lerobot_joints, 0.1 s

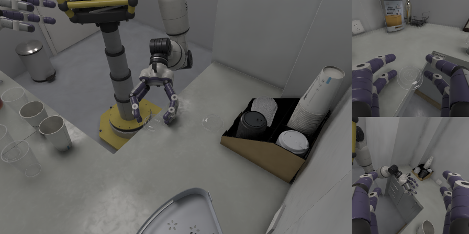R joints 56 44 -24 119 116 -67 45, 567 -116 425, 4 96 -27, 92 7 37, 202, tips 29 -117 235, 29 116 235, -29 116 235, -29 -116 235. L joints 7 10 -15 133 2 -70 100, 742 225 48, 91 -19 -38, -21 -98 0, 94, tips 29 60 235, 29 -60 235, -29 -59 234, -29 60 234. Torso joints 620. Camera 1418 259 813, -65 6 -76, 11 99 -2
{"right_j1.pos": 56.3, "right_j2.pos": 44.2, "right_j3.pos": -23.8, "right_j4.pos": 118.7, "right_j5.pos": 116.2, "right_j6.pos": -67.2, "right_j7.pos": 45.4, "right_grip.pos": 100, "right_thumb_x.pos": 29.5, "right_thumb_y.pos": -116.6, "right_thumb_z.pos": 234.7, "right_index_x.pos": 29.5, "right_index_y.pos": 116.4, "right_index_z.pos": 234.7, "right_middle_x.pos": -29.5, "right_middle_y.pos": 116.4, "right_middle_z.pos": 234.7, "right_ring_x.pos": -29.5, "right_ring_y.pos": -116.4, "right_ring_z.pos": 234.7, "left_j1.pos": 6.8, "left_j2.pos": 9.9, "left_j3.pos": -15.0, "left_j4.pos": 133.1, "left_j5.pos": 2.4, "left_j6.pos": -69.6, "left_j7.pos": 100.3, "left_grip.pos": 47, "left_thumb_x.pos": 29.5, "left_thumb_y.pos": 60.2, "left_thumb_z.pos": 234.7, "left_index_x.pos": 29.5, "left_index_y.pos": -59.8, "left_index_z.pos": 234.6, "left_middle_x.pos": -29.5, "left_middle_y.pos": -59.2, "left_middle_z.pos": 234.4, "left_ring_x.pos": -29.5, "left_ring_y.pos": 60.3, "left_ring_z.pos": 234.0, "t1.pos": 620.1}

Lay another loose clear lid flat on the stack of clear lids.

{"right_j1.pos": 56.3, "right_j2.pos": 44.2, "right_j3.pos": -23.8, "right_j4.pos": 118.7, "right_j5.pos": 116.2, "right_j6.pos": -67.1, "right_j7.pos": 45.4, "right_grip.pos": 100, "right_thumb_x.pos": 29.5, "right_thumb_y.pos": -116.6, "right_thumb_z.pos": 234.7, "right_index_x.pos": 29.5, "right_index_y.pos": 116.3, "right_index_z.pos": 234.7, "right_middle_x.pos": -29.5, "right_middle_y.pos": 116.3, "right_middle_z.pos": 234.7, "right_ring_x.pos": -29.5, "right_ring_y.pos": -116.3, "right_ring_z.pos": 234.7, "left_j1.pos": 6.7, "left_j2.pos": 9.9, "left_j3.pos": -15.4, "left_j4.pos": 133.0, "left_j5.pos": 1.7, "left_j6.pos": -69.4, "left_j7.pos": 100.1, "left_grip.pos": 47, "left_thumb_x.pos": 29.5, "left_thumb_y.pos": 60.6, "left_thumb_z.pos": 234.7, "left_index_x.pos": 29.5, "left_index_y.pos": -60.3, "left_index_z.pos": 234.6, "left_middle_x.pos": -29.5, "left_middle_y.pos": -60.0, "left_middle_z.pos": 234.4, "left_ring_x.pos": -29.5, "left_ring_y.pos": 61.2, "left_ring_z.pos": 234.1, "t1.pos": 620.2}
